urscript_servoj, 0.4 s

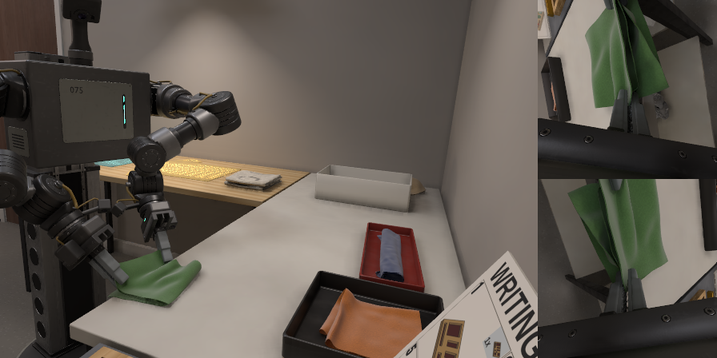R joints 58 54 -76 123 -44 -41 25, 528 -212 805, 59 35 -73, 73 16 67, 4. L joints 89 -9 -117 103 -64 -55 90, 516 -85 798, 69 -27 -67, -63 23 -74, 3. Torso joints 654. Base. Camera 1117 -581 1161, -54 81 -22, 82 57 5
servoj([1.0174, 0.9359, -1.3212, 2.1507, -0.7619, -0.7086, 0.4353]) # right
rq_move(245) # right
servoj([1.5474, -0.1657, -2.0334, 1.7894, -1.1183, -0.9547, 1.5714]) # left
rq_move(248) # left
set_torso([0.654])
set_base([0.000, 0.000, 0.0000])

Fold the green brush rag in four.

servoj([1.0401, 0.9181, -1.3311, 2.1435, -0.8186, -0.7200, 0.4913]) # right
rq_move(255) # right
servoj([1.5396, -0.1642, -2.0407, 1.7763, -1.1046, -0.9421, 1.5533]) # left
set_base([0.000, 0.000, -0.0002])
